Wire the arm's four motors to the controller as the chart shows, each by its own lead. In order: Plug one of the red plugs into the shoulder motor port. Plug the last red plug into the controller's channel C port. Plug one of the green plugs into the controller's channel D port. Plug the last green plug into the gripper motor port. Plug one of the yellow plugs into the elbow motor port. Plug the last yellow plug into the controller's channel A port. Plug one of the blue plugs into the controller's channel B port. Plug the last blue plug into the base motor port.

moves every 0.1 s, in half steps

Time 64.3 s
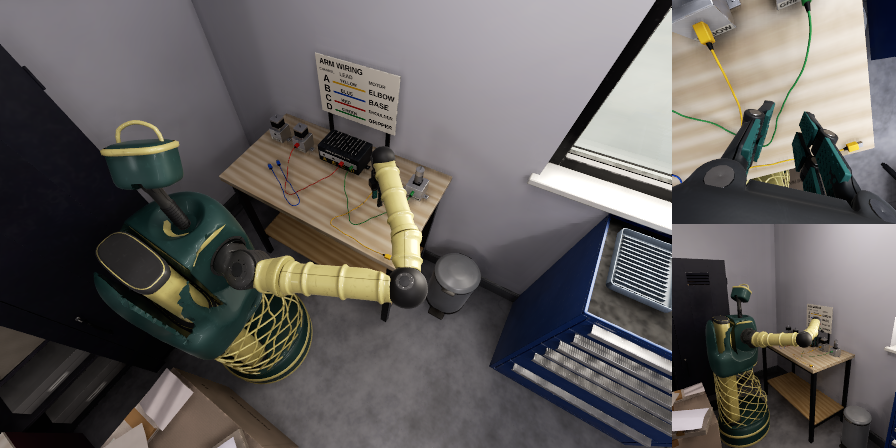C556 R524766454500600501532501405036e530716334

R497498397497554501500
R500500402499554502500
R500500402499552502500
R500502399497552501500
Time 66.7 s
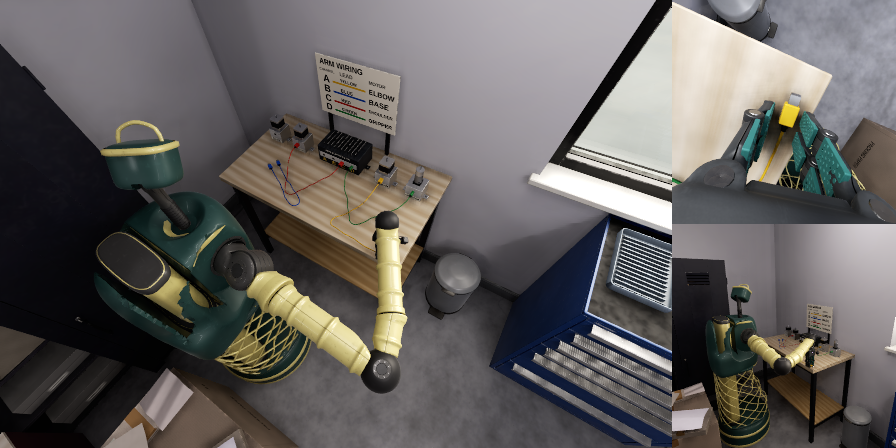C556 R525796407500600500453500411036e510748288

hold
R498500499500502500490
R500500500500502500490
R500500500500500500464
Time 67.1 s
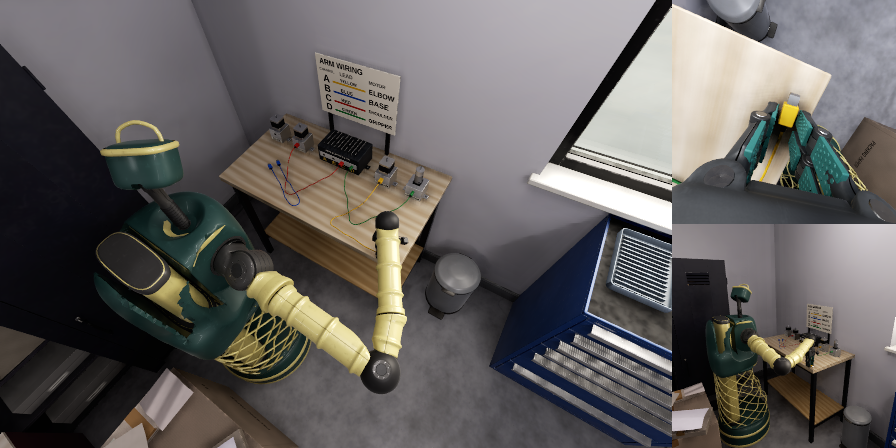C556 R525796407500600500453500412020e510749288

hold
R497500501
hold
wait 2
R497484501
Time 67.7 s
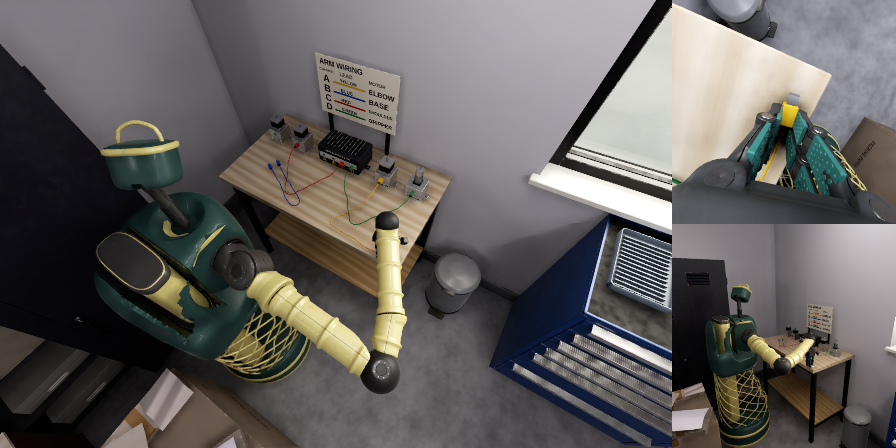C556 R525797407500600500453500412017e510749288

R495464504
R489440512
R483424522
R469424547499496502500
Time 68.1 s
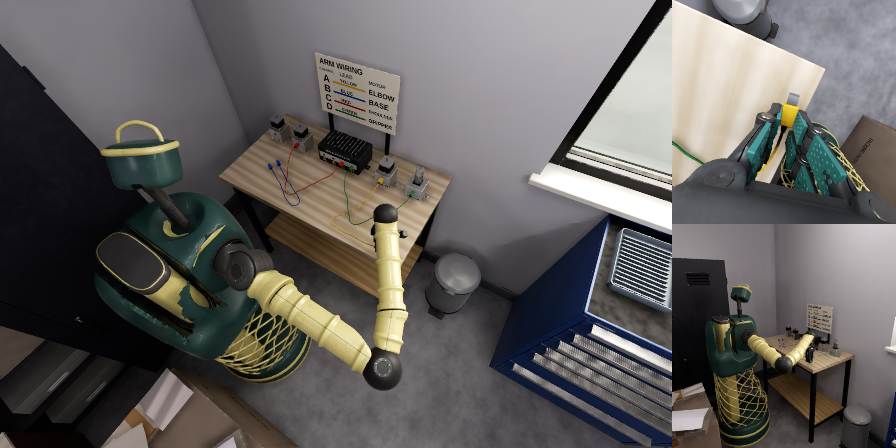C556 R523785409501600500453501412017e512746291

R455430571499492502500
R444444588500484500500
R437456595500476500500
R434464595500468500500e544428599
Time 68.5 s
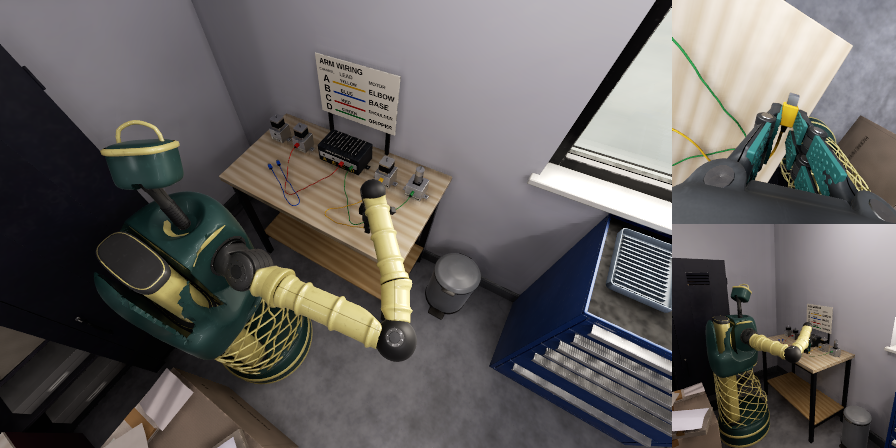C556 R511772427501600499464500407017e523730308

R436472597502462501500e537434604
R434480595501458503500
R434482595502458501500
R439486596502460501500
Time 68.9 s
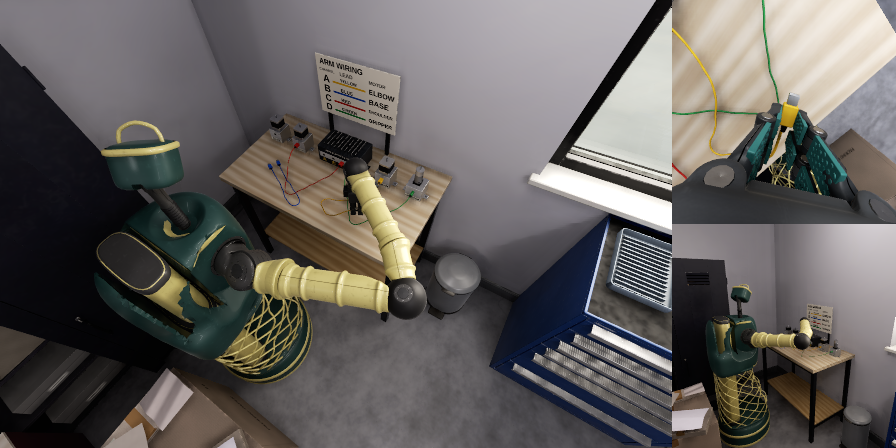C556 R497767447501600499493499400017e530715332

R442488598502458501500
R442492594502458501500e508458614
R442496591502458501500e505466609
R439502592502458501500e500470613
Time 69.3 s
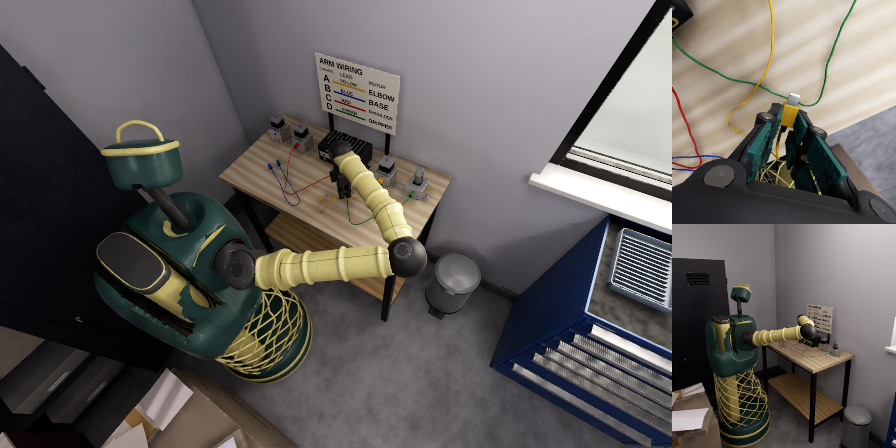C556 R485765468501600499524499403017e531704358

R437506595502460501500e495476616
R436510597502458501500
R434512595502458501500
R437518595502460501500
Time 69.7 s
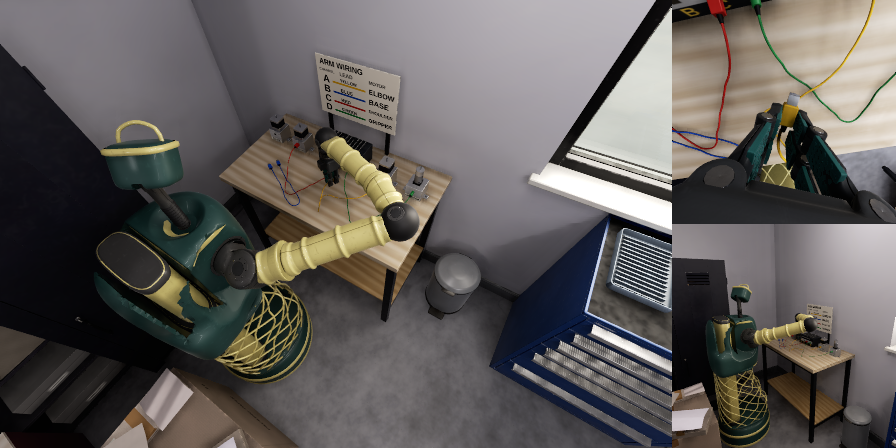C556 R471767488500600499553499415017e529699384

R441526593502458501500
R442532591502458501500
R443538589503462499500
R444544592503468499500e469524604
